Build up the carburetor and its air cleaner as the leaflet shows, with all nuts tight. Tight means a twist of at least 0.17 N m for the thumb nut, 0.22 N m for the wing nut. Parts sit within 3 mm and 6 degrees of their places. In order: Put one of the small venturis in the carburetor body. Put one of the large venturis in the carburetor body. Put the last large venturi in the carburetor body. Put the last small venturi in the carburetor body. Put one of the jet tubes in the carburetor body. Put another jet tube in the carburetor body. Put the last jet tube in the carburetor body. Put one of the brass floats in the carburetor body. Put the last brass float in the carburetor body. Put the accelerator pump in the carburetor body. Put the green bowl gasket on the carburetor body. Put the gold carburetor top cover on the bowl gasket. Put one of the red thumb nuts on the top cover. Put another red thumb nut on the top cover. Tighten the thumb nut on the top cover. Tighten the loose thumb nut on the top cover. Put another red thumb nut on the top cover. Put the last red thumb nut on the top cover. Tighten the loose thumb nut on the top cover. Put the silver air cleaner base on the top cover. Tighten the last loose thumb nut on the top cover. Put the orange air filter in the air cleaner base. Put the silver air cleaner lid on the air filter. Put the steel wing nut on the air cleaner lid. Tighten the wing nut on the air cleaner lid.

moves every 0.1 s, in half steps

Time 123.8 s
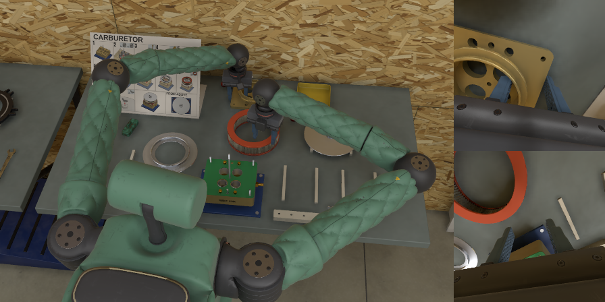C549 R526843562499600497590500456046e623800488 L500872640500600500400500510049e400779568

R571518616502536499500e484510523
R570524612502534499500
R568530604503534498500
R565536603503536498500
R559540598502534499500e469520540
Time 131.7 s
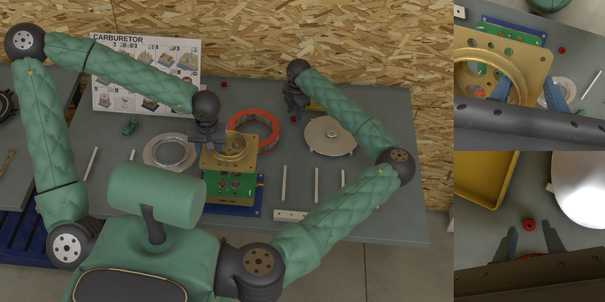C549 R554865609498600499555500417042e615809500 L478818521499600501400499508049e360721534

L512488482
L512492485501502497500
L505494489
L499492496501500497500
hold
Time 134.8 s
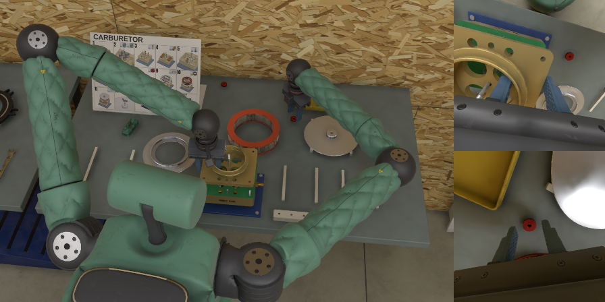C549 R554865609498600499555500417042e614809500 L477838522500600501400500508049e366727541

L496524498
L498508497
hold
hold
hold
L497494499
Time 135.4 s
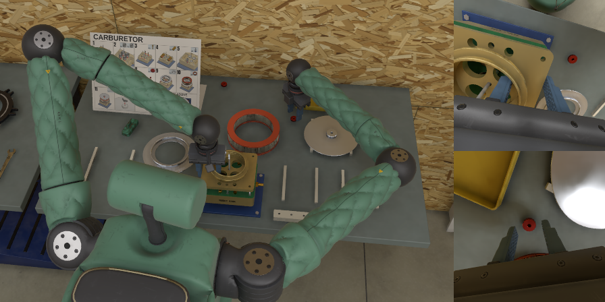C549 R554865609498600499555500417042e615809500 L477842521500600502400500508049e367728543

L496496501501500497500
L496500501
L497502499502500499500
L497504499
L497502499
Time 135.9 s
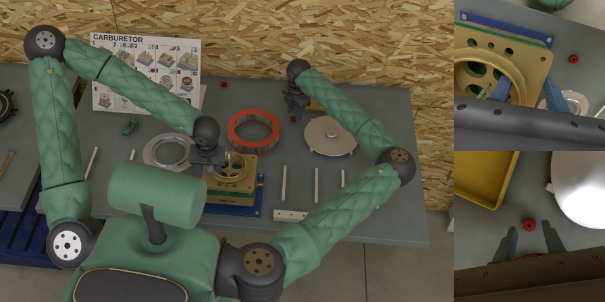C549 R554865609498600499555500417042e615809500 L477844522500600501400500509049e368729543

L496502498
L498504497
L498504497
L496504498
L496504498
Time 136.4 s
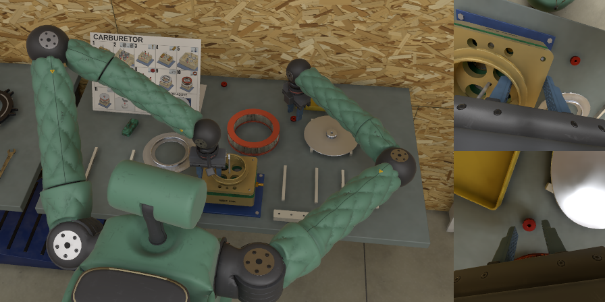C549 R554865609498600499555500417042e615809500 L477847522500600502400499509049e369730544

L496504498501500497500
L494504499
L494502499
L494502499e509510506
L496504501e511510505
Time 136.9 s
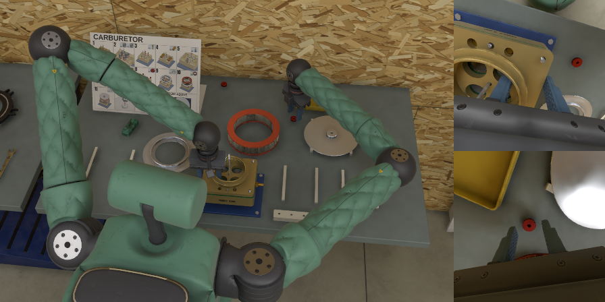C549 R554865609498600499555500417042e615809500 L477849522500600501400500509049e370731545

L496506501501500502514
L494502499501500502507
hold
hold
hold
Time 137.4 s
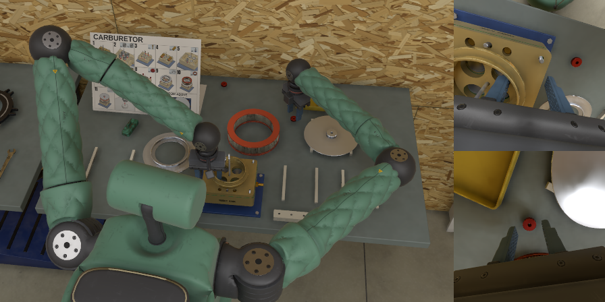C549 R554865609498600499555500417042e614809500 L477850522499600502400499509056e371731545

hold
L499498498
hold
hold
L498480497
L498462497
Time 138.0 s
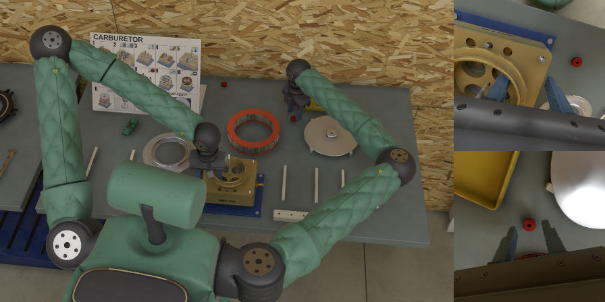C549 R554865609498600499555500417042e615809500 L477849522499600502400499509056e371731545

L497448499
L496446501
L490456499497504499500
L482476498496510501500
L454492497491522501500e447534507
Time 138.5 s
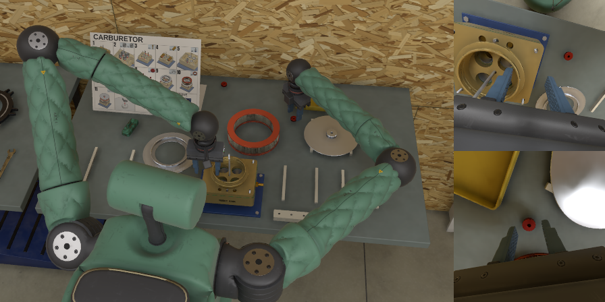C549 R554865608498600499555500417042e614809500 L475838522499600500401499512056e363729542

L429504495487538502500e420554510
L405532492481552503500e409580518
L397560487477562508486
L411582485479564512500
L436588488482556512500
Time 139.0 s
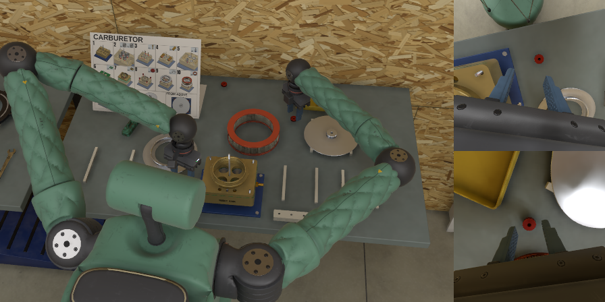C549 R554865609498600499555500417042e615809499 L454850520490599486417500555042e344746546

L464580490490534509500e513560537
L481568493e512544528
L491548497500502500500e510528518
L493532497e505524514
L494514499
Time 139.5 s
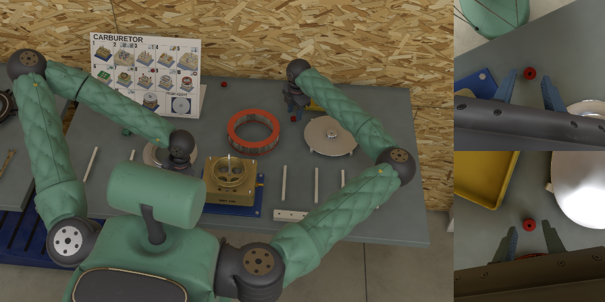C549 R554865609498600499555500417042e615809499 L449865519484597483426500567042e346756552

hold
hold
hold
L499500498
L499506498
L497510499
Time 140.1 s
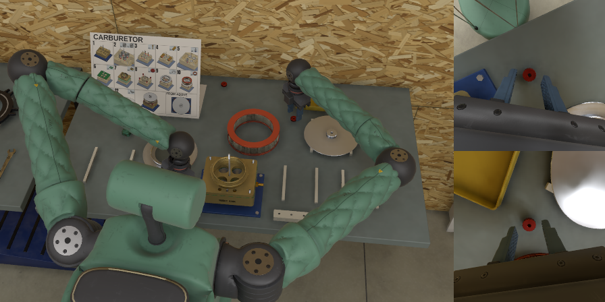C549 R554865609498600499555500417042e615809499 L448867519484597483426500567042e346757552

L497510499
L497510499
L497510499
L496510498
L496510498
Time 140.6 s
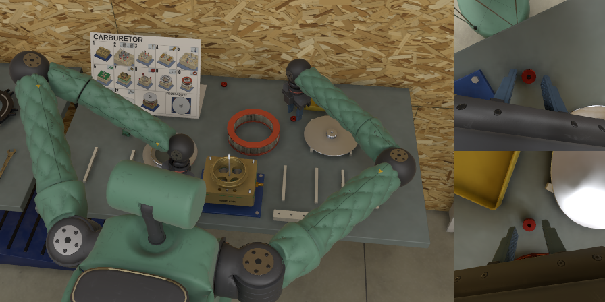C549 R554865609498600499555500417042e615809499 L448870519484597483426500567042e346759553

L497508499
L497504499
hold
hold
L497498499502500499460
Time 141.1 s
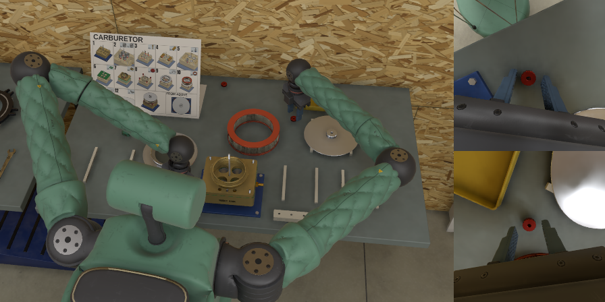C549 R554865609498600499555500417042e615809499 L448872519484597483426500567042e347760554

L497498499502500499460
L499498498500500500460
L499498498500500500471
hold
hold
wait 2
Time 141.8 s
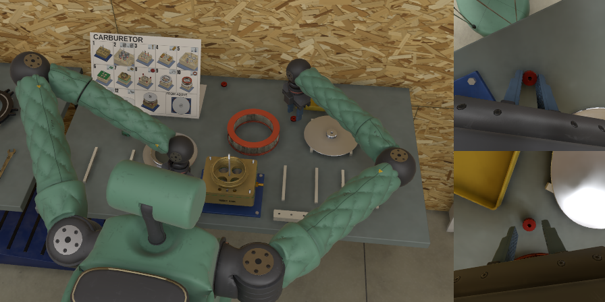C549 R554865609498600499555500417042e615809499 L448872519485597483426500567023e346760554

L500480500
L503456501500502500500
L508426494500510500500e500466483
L518404488500522500500e509452482
L540394485500538500500e537448490
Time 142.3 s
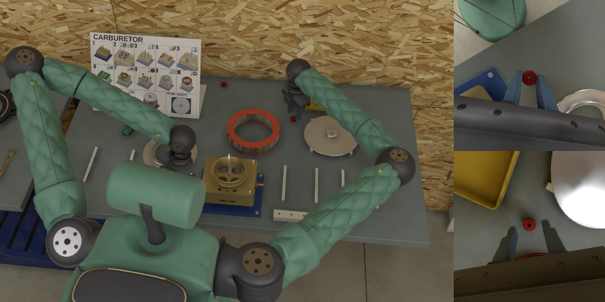C549 R554865608498600499555500417042e615809499 L451856518483598486434500575023e346752550

L563396482500550500500e566454501
L583408480498556501500e592460511
L598418480498558501500
L605436477500556500500
L610448474500558500500
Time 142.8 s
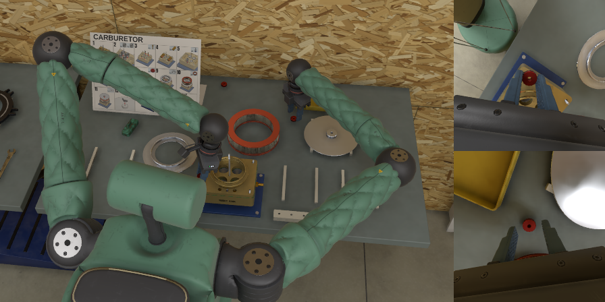C549 R554865609498600499555500417042e615809500 L475835512477597496479499598023e370740551

L613472475500556500500e632500520
L616488479499556498500e635512518
L613504485501554497500e627524516
L597518490501546497500e607534515
L577528492502538499500
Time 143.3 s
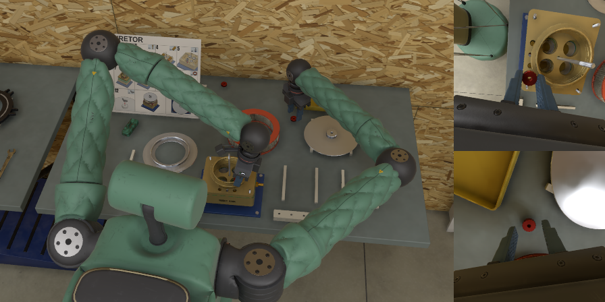C549 R554865609498600499555500417042e614809500 L501834508477597505521500598023e402741553

L556528494500530500500
L530528494499518498500
L511522498501508497500
L499512498
hold
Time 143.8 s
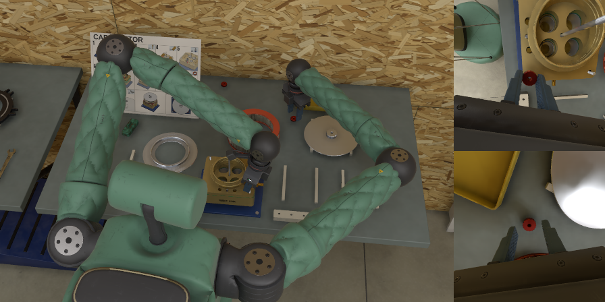C549 R554865609498600499555500417042e614809500 L509841507479597509536499593023e412746555

hold
L499498498
R499498498
R499502498 L502502499
R498504497 L503506498
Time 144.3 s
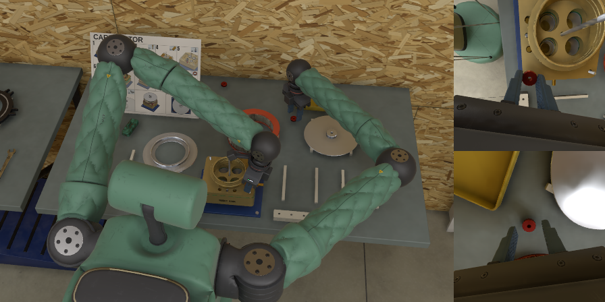C549 R554866608498600499555500417042e614809500 L509841507479597509536499593023e413746555

R498506497 L506508498
R498508497 L504508499
R497508499 L502508499
R497508499 L499510498
R496508498 L498508497
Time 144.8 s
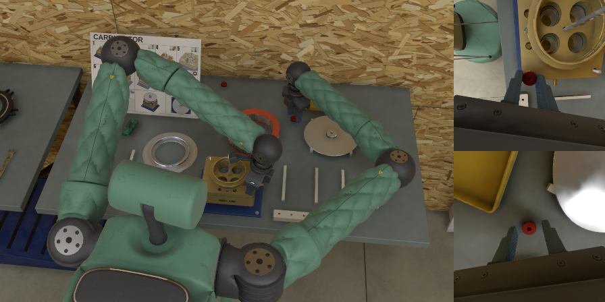C549 R554868609498600499555500417042e614810500 L510844507479597509536499593023e415748555

R496508498 L498506497500500500500
R496508498 L498510497
R499506498 L497514499
R499502498 L499510498
L499504498
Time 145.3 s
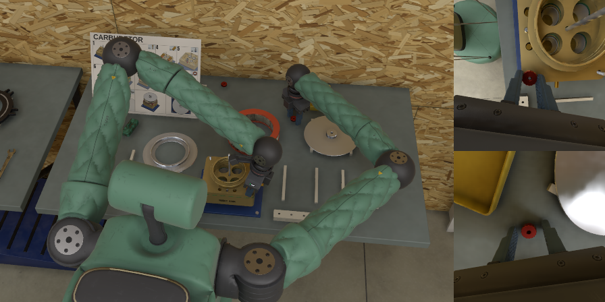C549 R554871608498600499555500417042e614812500 L510847507479597509536500593023e416749556

R496496498500500500460 L500502500
R499496498500500500460
R499496498500500500460
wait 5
L497498499
hold
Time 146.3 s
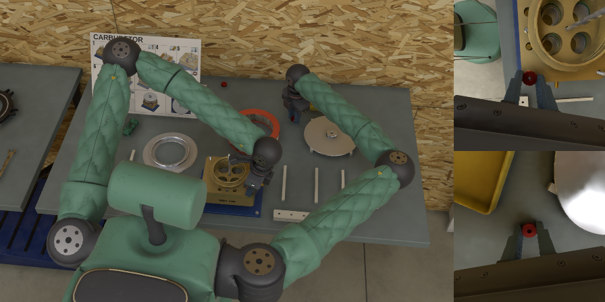C549 R554871608498600499555500417024e614812500 L510847507479597509536500593023e416749556

L497498499500500500500
hold
L496498498
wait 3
L496498498500500500514
L496498498500500500509
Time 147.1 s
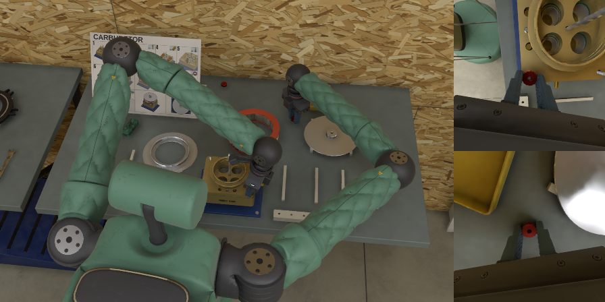C549 R554871608498600499555500417024e614812500 L510847507479597509536500593029e415749556

hold
L499496498
hold
hold
L499498498499500496500
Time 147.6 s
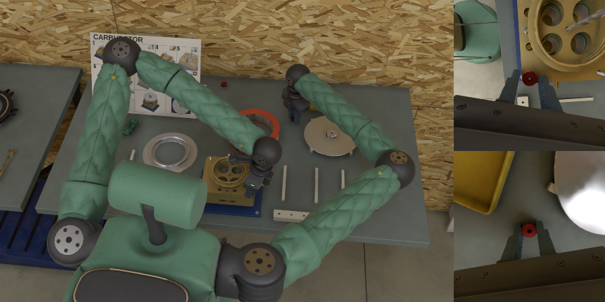C549 R554871608498600499555500417024e614812500 L510847507478597509536500593032e415749556

L499500498495500486500
L499502498492500477500
L498502497488500472500
L498502497491490472500
L499500498495452482500
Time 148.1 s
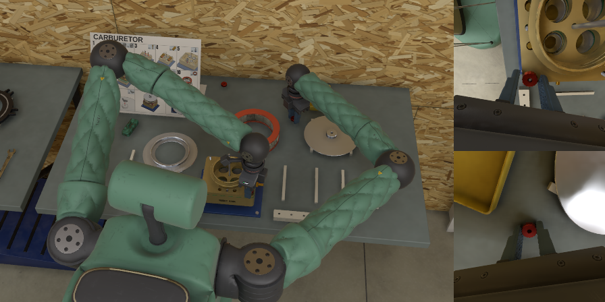C549 R554871608498600498555500417024e614812500 L510847507497600502533499594032e403756560

L499496496498416494500e491484494
L501496497499396498500
L498496497500392500500e504458481
L496496498500392500500
L496496501502392499500
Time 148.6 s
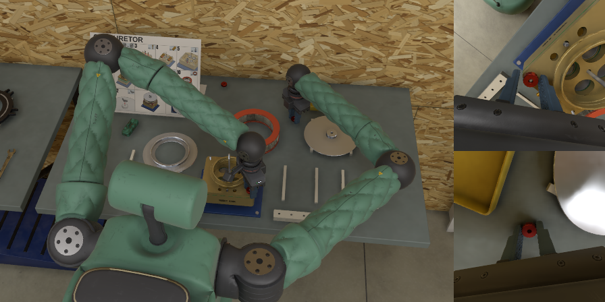C549 R554871608498600499555500417024e614812500 L511847507500600500449500586032e403746556

L497498499500394500500
L497498499500392500500e515460476
L499498498500392500500
L499498498500392500500
L499498498500392500500
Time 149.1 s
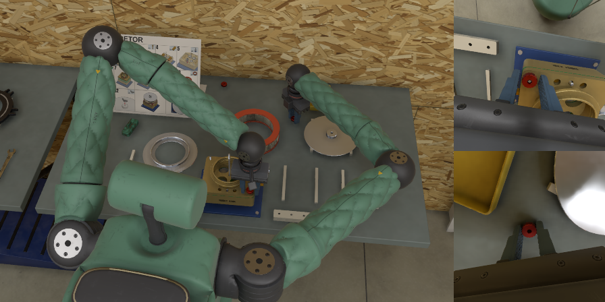C549 R554871608498600499555500417024e614812500 L510848508500600500400500508032e406733548

L499496498500392500500e524450460
L496496498501392502500
L496496498500402500500
L499496498500438500500
hold
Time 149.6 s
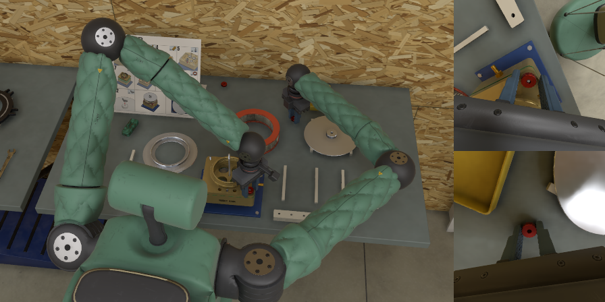C549 R554870608498600499555500417024e614812500 L509847508500600500428500431032e411719536

L497498499
hold
hold
hold
hold
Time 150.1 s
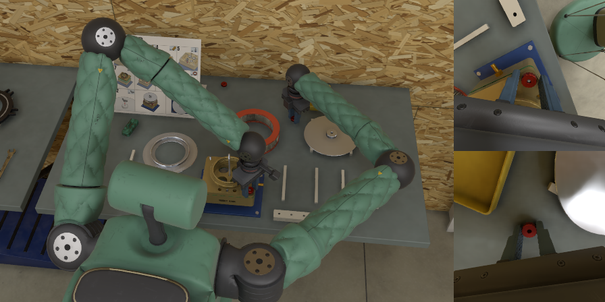C549 R554871608498600498555500417024e614812500 L509847508500600499429499430032e411719536

L498496497
hold
hold
L498498497500500500468
hold
hold
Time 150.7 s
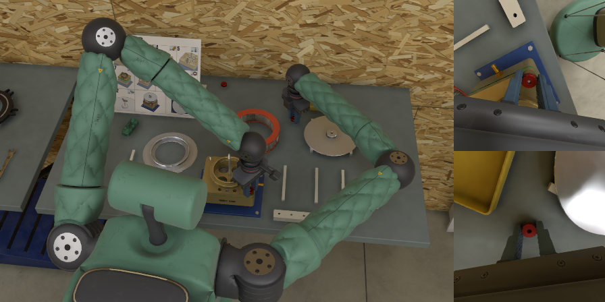C549 R554871608498600498555500417024e614812500 L509847508500600499429499430024e411719536

L495498496
hold
L496498498500528500500
L496498498500574500500
L496498498500604500500
L496498498500614500500
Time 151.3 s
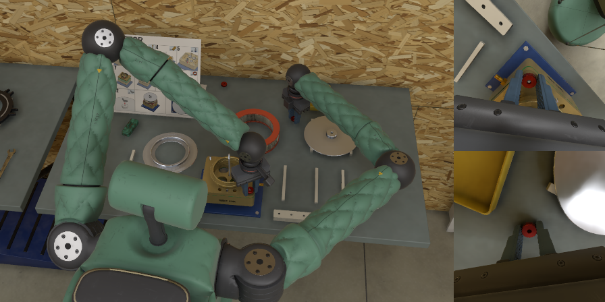C549 R554871608498600499555500417024e614812500 L510847508499600500406499467024e408726542

L496498498499618498500
L498496497499618498500e481574551
L498496497500614500500
L499496498500618500500
L501496497499616498500e488570539
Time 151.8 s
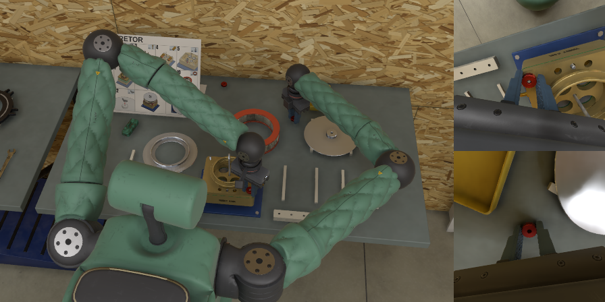C549 R554871608498600498555500417024e614812500 L510847508499600500425499566024e404742554

L499496496499614498500
L499496496499616498500
L501496494497616499500e495564528
L501496494498616501500
L501496494499616498500
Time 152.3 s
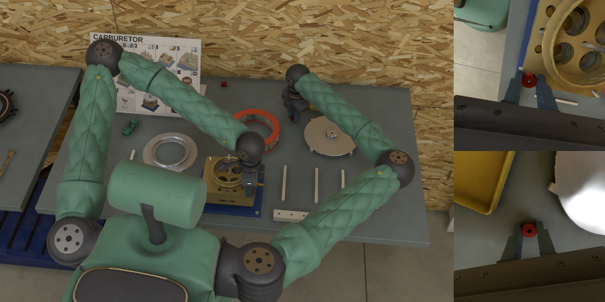C549 R554871608498600498555500417024e615812500 L510847507499600501518499598024e402755560

L503496493499618498500e492560524
L502496492497616499500
L502494492497614499500e498554518
L501494490497618499500
L501494490497616499500e498552516
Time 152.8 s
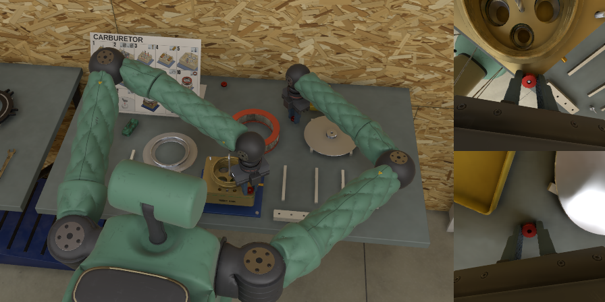C549 R554871608498600498555500417024e615812499 L509847507500600502595500533024e401766564

L498494489496616501500e497548514
L498496489496618501500e499550513
L498496489498616501500e499548513
L496494491498618501500e501550512
L495494489498616501500e499546510
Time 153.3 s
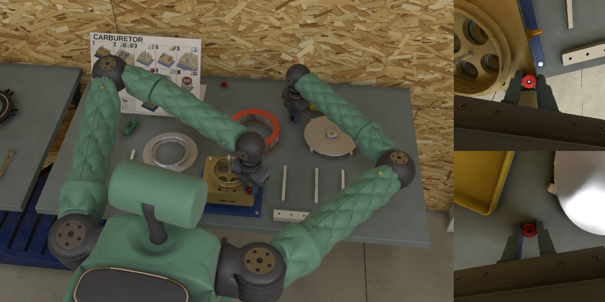C549 R554871608498600499555500417024e615812499 L509847508501600501576500435024e401776567

L495494489498618501500e501544509
L494494492498616501500e500538507
L494494492499618503500e503538508
L494494494499616503515e502538506
L494496494499588503508e499528506
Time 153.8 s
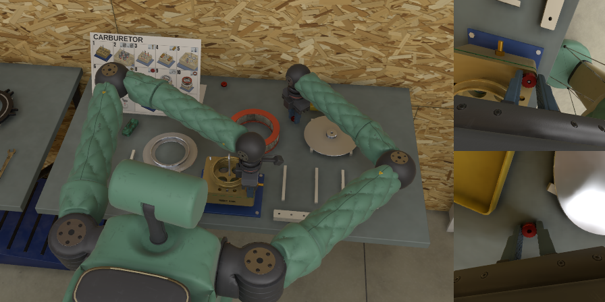C549 R554871608498600499555500417024e615811499 L509847508501600500482500402024e401784569

L495496496499542503500e498516504
hold
hold
L499498498500472500500
L499496498500426500500
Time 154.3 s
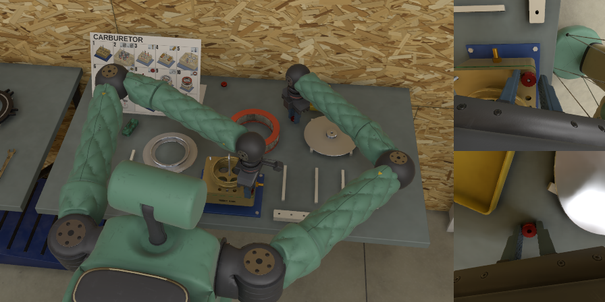C549 R554871608498600498555500417024e614812500 L509847508500600500470500405032e401785569

L498496497500394500500e496484498
L498496497500384500500
L496496498500382500500
L499496498500384500500e495476496
L499496498502384499500
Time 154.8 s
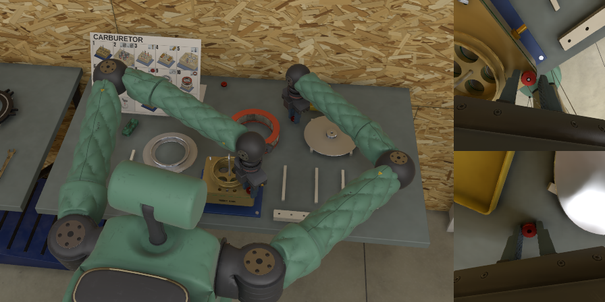C549 R554871608498600498555500417024e614812500 L509847507500600500565500424032e401778567

L499496498502386499500
L498498497500386500500e497478495
L498498497499384498500
L499498498500386500500e500474493
L497496499500386500500
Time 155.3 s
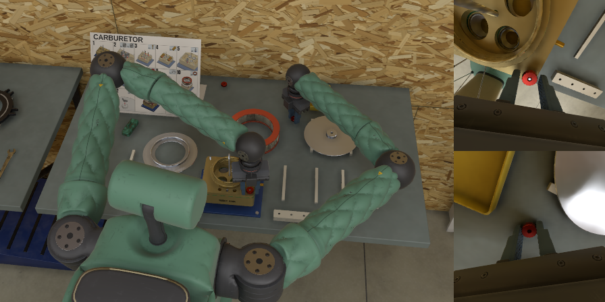C549 R554871608498600498555500417024e614812500 L509847506500600500598500518032e401769565

L499496498500384500500e501470490
L498498497500384500500
L498496497502386499500
L498496497502386499500e504466488
L497496499500386500500
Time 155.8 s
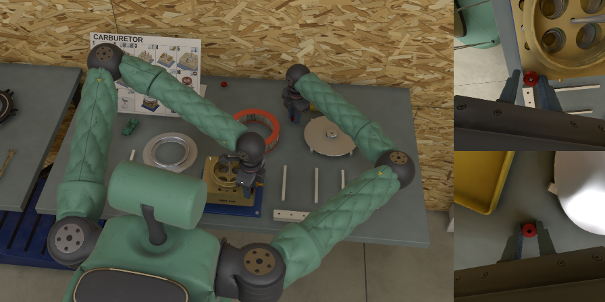C549 R554871608498600498555500417024e614812500 L510847507500600500534500594032e402758561

L497498499500384500500e504462485
L497498499500386500500
L498496497500382500500e507456478
L499496498500382500500
L499496498502382499500
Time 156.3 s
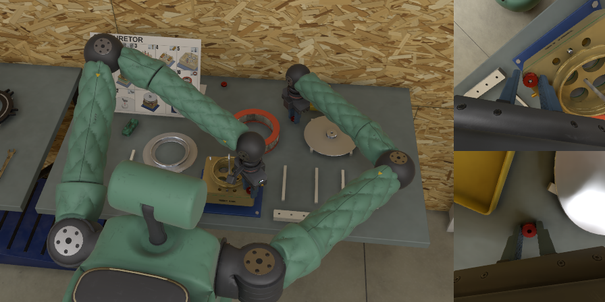C549 R554871608498600498555500417024e614812500 L510847508499600500435500576032e403745555

L499496498502386499500e512456475
L497498499500384500500
L497498499500384500500e518452469
L496496498500384500500
L498496497500384500500
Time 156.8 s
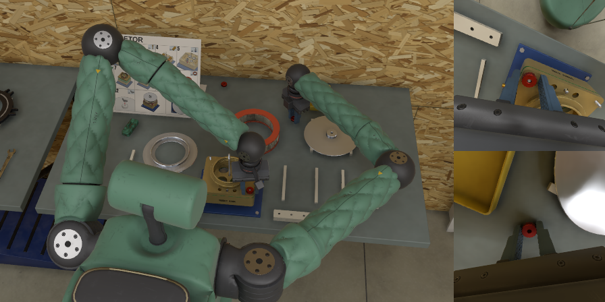C549 R554871608498600498555500417024e614812500 L510847508500600500402500482032e407730546

L498498497500384500500e527448458
L497498499500414500500
L497496499500458500500
hold
hold
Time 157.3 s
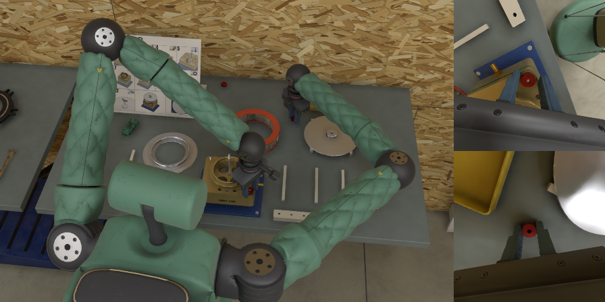C549 R554871608498600499555500417024e614812500 L509847508500600500429500429032e410720538

hold
hold
L498498497500502500468
hold
hold
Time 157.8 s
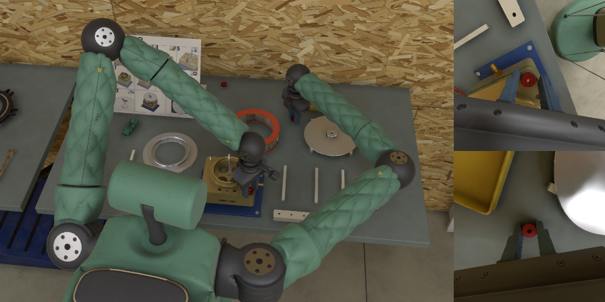C549 R554871608498600499555500417024e614812500 L509847508500600499429499430030e410720538

L499496498
hold
hold
L497496495500510500500
L497496495500550500500
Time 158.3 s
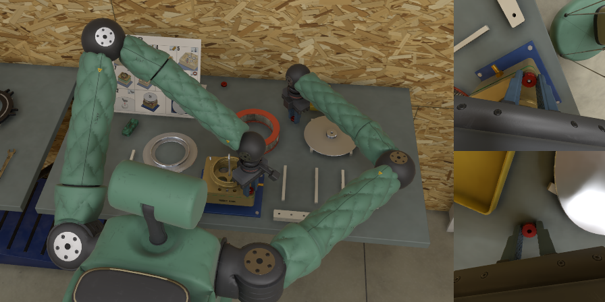C549 R554871608498600499555500417024e614812500 L509847508500600500424500435023e410721538

L497496495500592500500
L497496495500612500500
L497498495500616500500
L498498497497616499500e483574550
L498498497497616499500
